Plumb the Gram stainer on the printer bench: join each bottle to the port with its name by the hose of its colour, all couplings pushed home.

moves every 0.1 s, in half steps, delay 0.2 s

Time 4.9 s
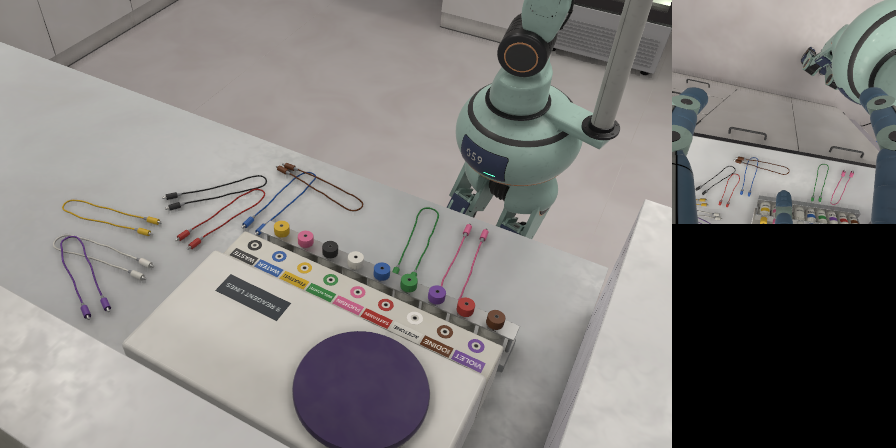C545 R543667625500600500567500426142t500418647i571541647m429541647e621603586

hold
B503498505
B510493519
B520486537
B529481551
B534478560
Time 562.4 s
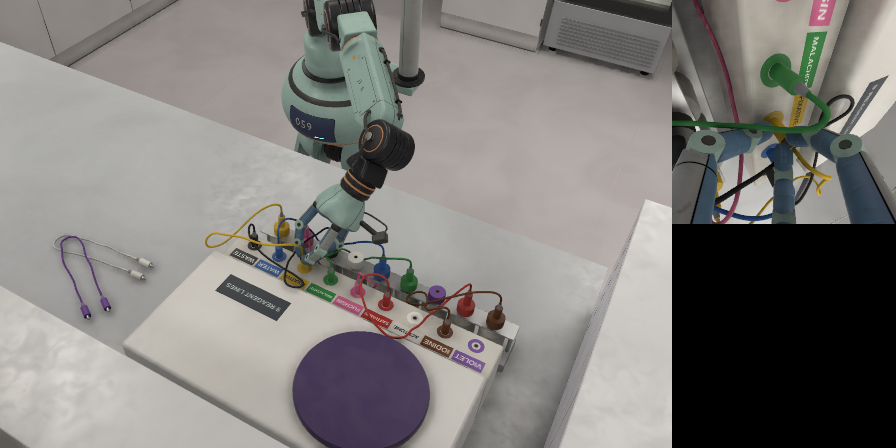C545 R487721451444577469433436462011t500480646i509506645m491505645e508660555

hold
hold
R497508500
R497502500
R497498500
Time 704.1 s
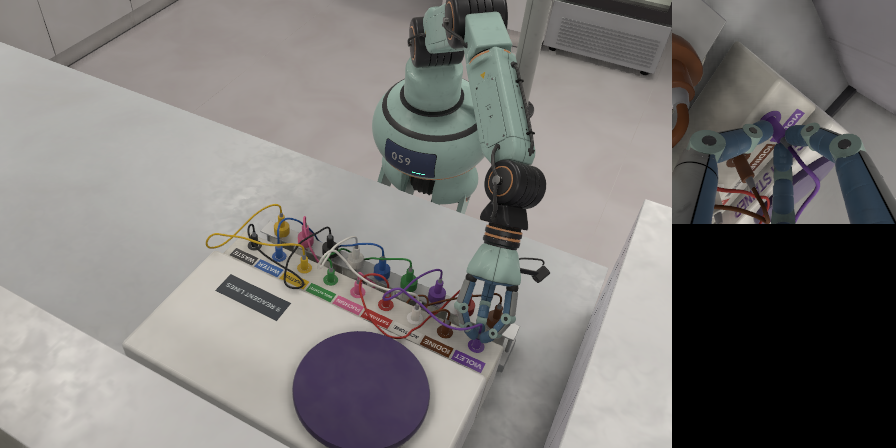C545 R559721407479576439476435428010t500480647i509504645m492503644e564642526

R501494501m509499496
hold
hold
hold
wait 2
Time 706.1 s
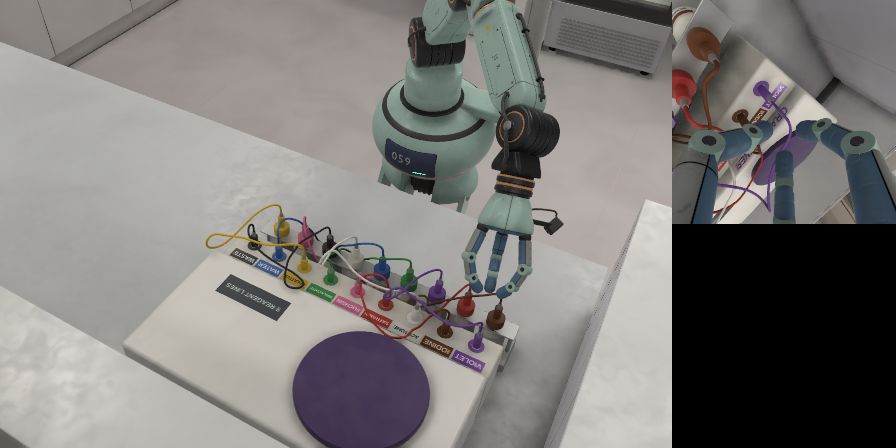C545 R562700416479576439476435428026t500480647i518511646m482511647e565629538

R506472540
R503492514
hold
R500502497501500499500
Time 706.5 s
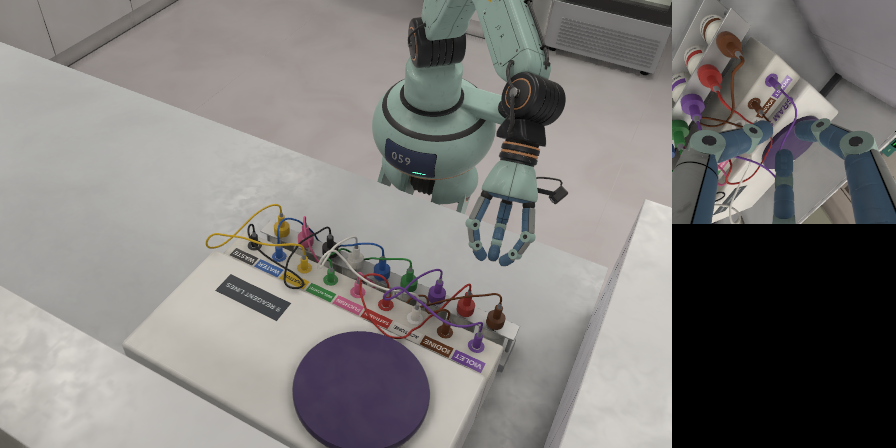C545 R563692426478577440473436428024t500480647i517510647m483510647e565622546

R500500500
hold
hold
hold
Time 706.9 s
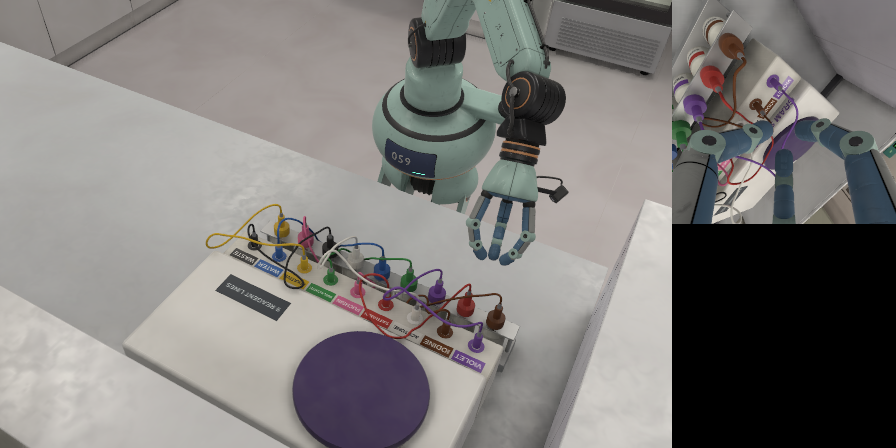C545 R563692425478578441473437427024t500480647i517510647m483510647e564622546

R499502499
R500502497
R500502497
hold
hold
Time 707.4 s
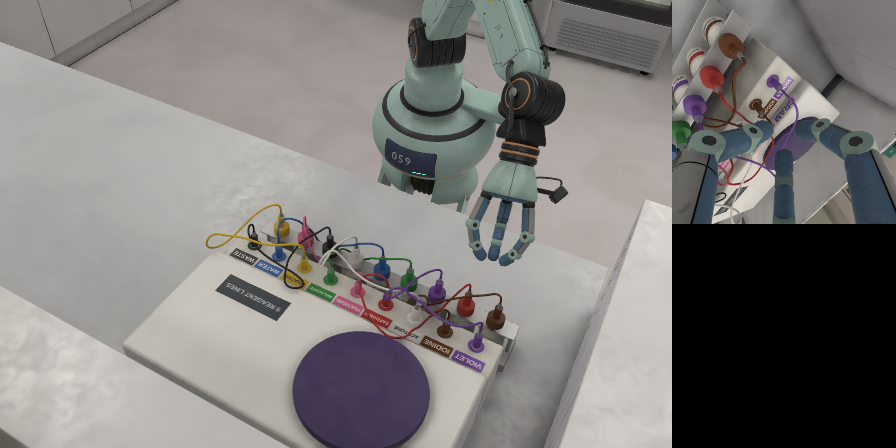C545 R563693425478578441473437427024t500480647i517510647m483510647e564622545

R502484533503504500500t500497500i503502500m497502500
R505468564506506497500t500485500i513508500m487508500
R505464575507508496500t500473500i523513500m477513500
R504468573508510497500t500465500i531517500m469518500
R504472573508510497500t500466500i531518500m469518500
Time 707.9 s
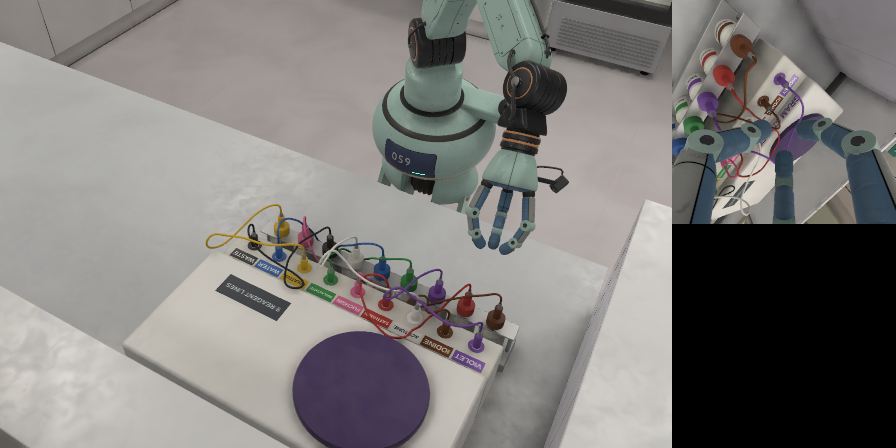C545 R564689432478579443471438427032t500475647i521512647m479512647e564618551

R505474578510510496500t500477499
R505476581510510496500i512507499
R504476579510510496500
R504476579510510496500t500499500m498501499
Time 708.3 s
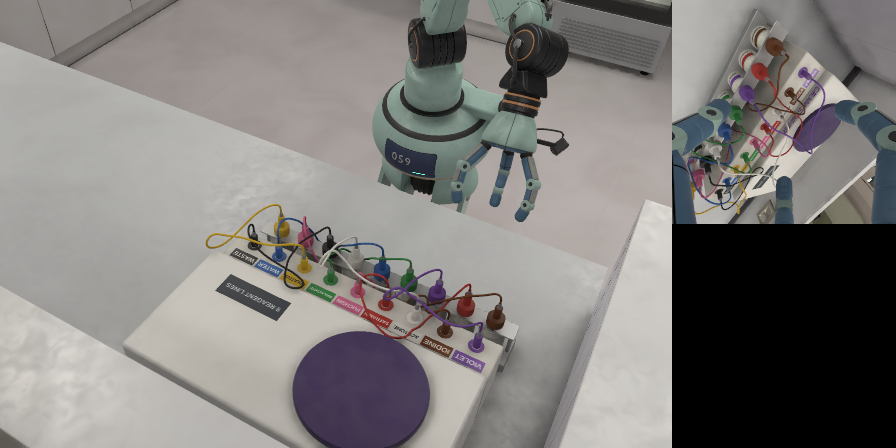C545 R565683449476582449464443426111t500435647i554532647m446532648e563611564

R504476579510510496500
R501478579510510496500
R501480579510510496500
R501484576510510496500
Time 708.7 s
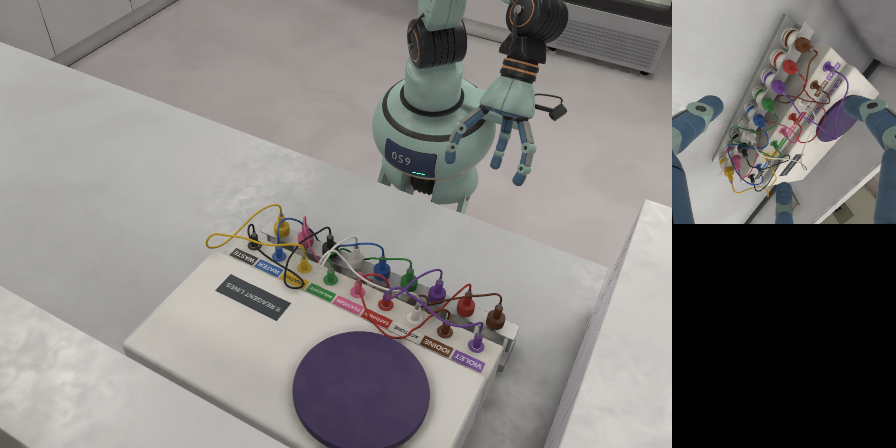C545 R566678466475586455457449426120t500432647i559534647m441534647e561606577

R504488568510510496500
R504490551508508497500
R500494534506506497500
R499498516
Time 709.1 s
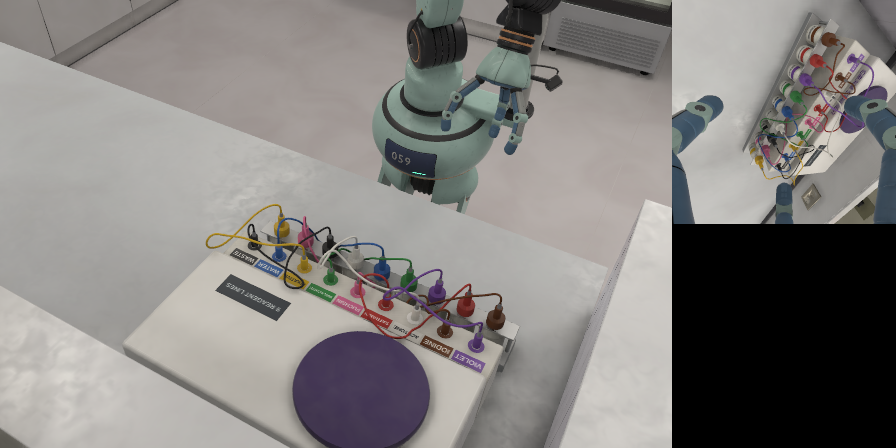C545 R566674483475589462450455426120t500432647i559534647m441534646e558603589

hold
R500500500
hold
hold
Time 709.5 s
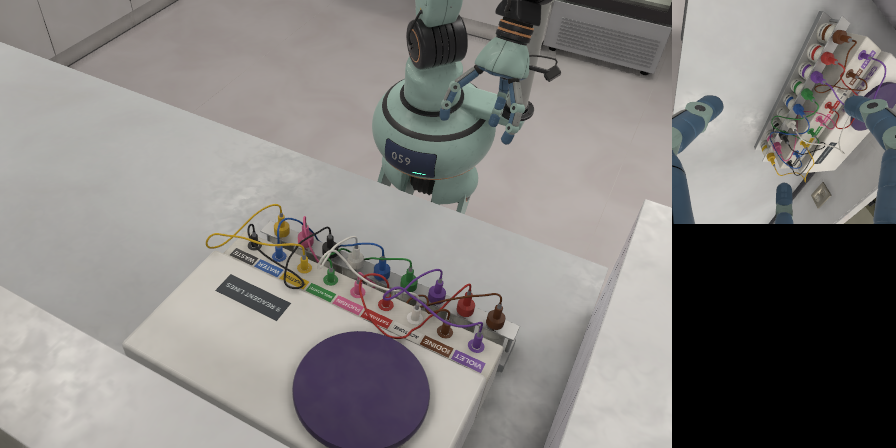C545 R566673487475590465448457426120t500432647i559534647m441534646e558603592

hold
hold
hold
hold
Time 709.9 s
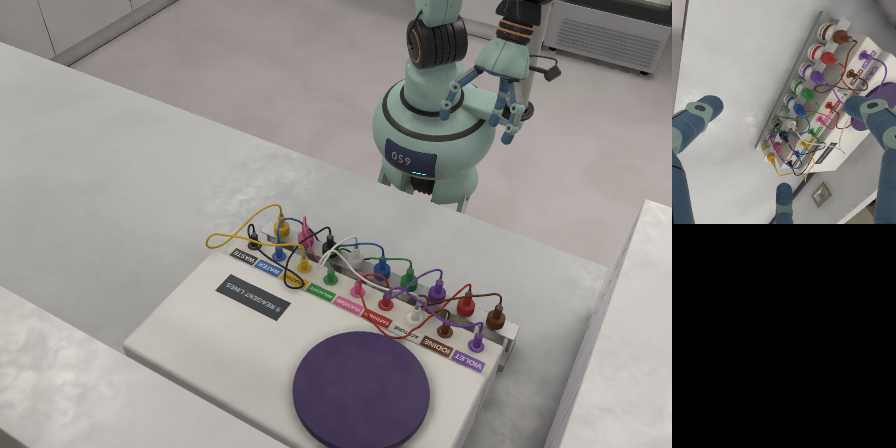C545 R566673487475590465447457426120t500432647i559534647m441534646e558603592

hold
hold
hold
hold
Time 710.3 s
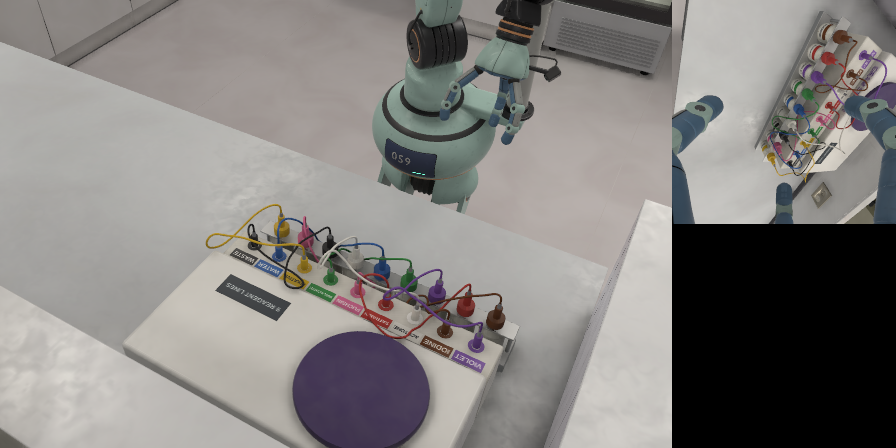C545 R566673487475590465447457426120t500432647i559534647m441534646e558603592

done
